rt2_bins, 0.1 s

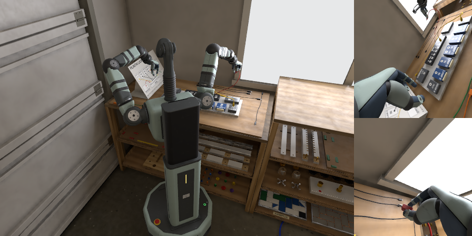R 410 -654 235, 6 -6 -100, 20 -98 7, 2, tips 13 29 105, 13 49 105, 5 38 53, -8 36 47. L 484 -39 308, -1 0 -100, -54 84 1, 13, tips 13 -21 104, 13 -57 105, 5 -37 62, -9 -34 55. Base. Camera -982 333 996, 77 -27 -58, -35 -93 -3

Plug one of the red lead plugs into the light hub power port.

0 128 128 129 128 129 140 255 128 128 128 128 128 128 128 128 128 128 128 128 128 128 128 128 128 128 213 128 128 128 128 128 128 128 128 128 128 128 128 128 128 128
